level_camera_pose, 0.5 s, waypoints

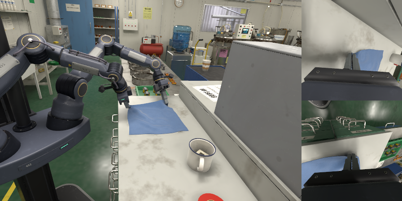R -100 420 800, 19 90 38, -24 -34 91, 2. L 115 431 889, 33 83 -46, 29 -55 -78, 2. Camera 456, 3 43 90, 100 -6 0
R475605450519590538476466591002 L529608472533583454529445422002

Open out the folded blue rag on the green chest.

R475605450519590538476466591032 L529608472533583454529445422032
